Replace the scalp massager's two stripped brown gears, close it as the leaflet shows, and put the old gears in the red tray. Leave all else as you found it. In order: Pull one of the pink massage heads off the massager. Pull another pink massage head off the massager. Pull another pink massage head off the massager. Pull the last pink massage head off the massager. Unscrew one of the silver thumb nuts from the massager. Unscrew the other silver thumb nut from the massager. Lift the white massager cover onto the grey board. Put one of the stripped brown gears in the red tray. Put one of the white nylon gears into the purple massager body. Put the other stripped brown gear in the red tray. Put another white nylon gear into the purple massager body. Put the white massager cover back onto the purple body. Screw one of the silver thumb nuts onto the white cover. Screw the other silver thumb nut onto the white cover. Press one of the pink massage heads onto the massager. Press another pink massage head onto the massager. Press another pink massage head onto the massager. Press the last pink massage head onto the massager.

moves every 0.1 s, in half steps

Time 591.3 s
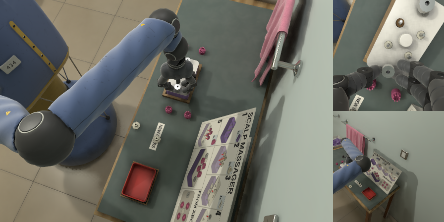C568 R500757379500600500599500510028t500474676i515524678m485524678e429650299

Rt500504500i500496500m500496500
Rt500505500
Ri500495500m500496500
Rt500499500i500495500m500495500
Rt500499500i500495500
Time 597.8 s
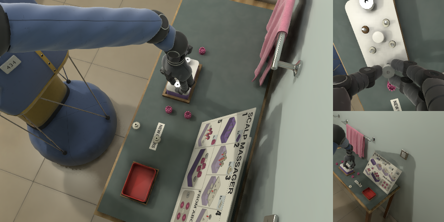C568 R500752379500600501578501437011t500478676i515513678m485511678e412604335

R498486502
hold
R498494502
hold
hold
R500498502
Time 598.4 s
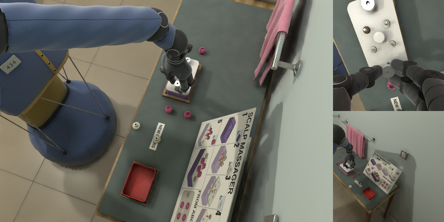C568 R499750379500600501578501437011t500478676i515513678m485511678e411604335

R502496502
R506494501500502500500
R509492502500506500500
R513490501500512500500
R518488500500518498500
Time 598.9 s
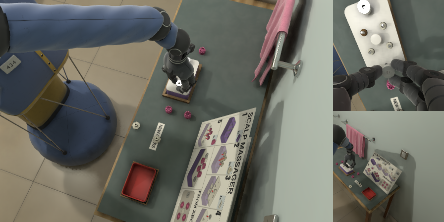C568 R501749379500600501576501435011t500478676i515513678m485511678e412604335

R524490499500526498500
R527492500500530500500
R531496499498532500500e528534488
R531498501498534500500t500507497i500493497e534544476
R533500501500536500500t500506498i500494498m500498500
